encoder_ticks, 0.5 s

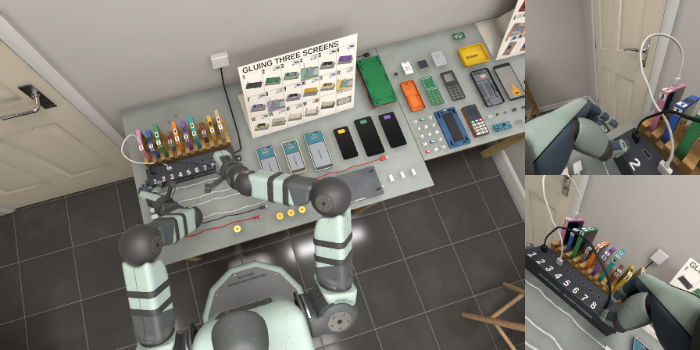R joints 127 13 48 101 36 8 3, 559 -19 156, 0 26 -96, 100 0 0, 1, tips 13 29 104, 13 48 105, 6 38 53, -8 36 47. L joints 122 -5 26 107 65 25 115, 582 203 114, 76 -12 -64, -16 -99 1, 14, tips 13 -21 105, 13 -58 105, 5 -37 62, -8 -34 55. Torso joints 697. Base. Camera 215 -50 1253, 25 -9 -96, -28 -96 2
3494,2198,2594,3202,2460,2133,2080,1,13,29,104,13,48,105,6,38,53,-8,36,47,3436,1996,2344,3270,2783,2327,3358,14,13,-21,105,13,-58,105,5,-37,62,-8,-34,55,697,0,0,2048

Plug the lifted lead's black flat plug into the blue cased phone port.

3494,2198,2594,3201,2460,2133,2080,0,13,37,101,14,40,103,6,38,53,-8,36,47,3443,2001,2344,3282,2775,2336,3351,14,12,-21,105,13,-58,105,5,-37,62,-8,-34,55,697,0,0,2048
